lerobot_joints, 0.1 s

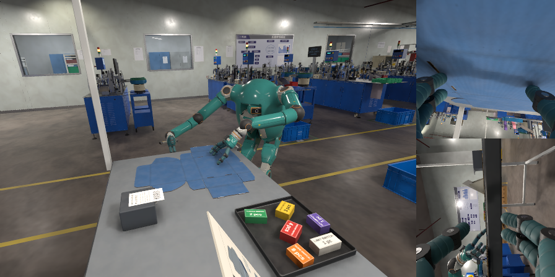R joints 58 44 -14 48 143 -54 77, 711 -263 800, 63 78 0, 0 0 -100, 40, tips 0 -29 146, 12 28 146, -12 28 146. L joints 94 52 -68 75 82 -38 -84, 726 86 821, 52 -49 -70, 63 77 -7, 101, tips 0 61 145, 12 -57 147, -12 -58 147. Torso joints 381. Base. Camera 1603 712 1304, -75 -58 -33, -60 80 -3
{"right_j1.pos": 58.0, "right_j2.pos": 43.5, "right_j3.pos": -14.3, "right_j4.pos": 48.3, "right_j5.pos": 143.4, "right_j6.pos": -54.4, "right_j7.pos": 77.3, "right_grip.pos": 31, "right_thumb_x.pos": 0.0, "right_thumb_y.pos": -29.1, "right_thumb_z.pos": 145.7, "right_index_x.pos": 11.5, "right_index_y.pos": 27.6, "right_index_z.pos": 146.5, "right_middle_x.pos": -11.5, "right_middle_y.pos": 27.7, "right_middle_z.pos": 146.3, "left_j1.pos": 94.3, "left_j2.pos": 52.3, "left_j3.pos": -67.9, "left_j4.pos": 75.1, "left_j5.pos": 82.0, "left_j6.pos": -38.1, "left_j7.pos": -84.5, "left_grip.pos": 80, "left_thumb_x.pos": 0.0, "left_thumb_y.pos": 60.8, "left_thumb_z.pos": 145.1, "left_index_x.pos": 11.5, "left_index_y.pos": -56.9, "left_index_z.pos": 146.8, "left_middle_x.pos": -11.5, "left_middle_y.pos": -58.0, "left_middle_z.pos": 146.7, "t1.pos": 380.8, "forward.pos": 0.0, "left.pos": 0.0, "turn_left.pos": 0.0}

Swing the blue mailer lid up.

{"right_j1.pos": 58.1, "right_j2.pos": 43.6, "right_j3.pos": -14.3, "right_j4.pos": 48.3, "right_j5.pos": 143.4, "right_j6.pos": -54.3, "right_j7.pos": 77.4, "right_grip.pos": 32, "right_thumb_x.pos": 0.0, "right_thumb_y.pos": -28.9, "right_thumb_z.pos": 146.1, "right_index_x.pos": 11.5, "right_index_y.pos": 27.9, "right_index_z.pos": 146.4, "right_middle_x.pos": -11.5, "right_middle_y.pos": 27.9, "right_middle_z.pos": 146.4, "left_j1.pos": 93.7, "left_j2.pos": 53.6, "left_j3.pos": -68.5, "left_j4.pos": 79.0, "left_j5.pos": 79.3, "left_j6.pos": -38.0, "left_j7.pos": -80.6, "left_grip.pos": 79, "left_thumb_x.pos": 0.0, "left_thumb_y.pos": 59.2, "left_thumb_z.pos": 145.4, "left_index_x.pos": 11.5, "left_index_y.pos": -58.5, "left_index_z.pos": 146.2, "left_middle_x.pos": -11.5, "left_middle_y.pos": -58.5, "left_middle_z.pos": 146.2, "t1.pos": 380.6, "forward.pos": 0.0, "left.pos": 0.0, "turn_left.pos": 0.0}
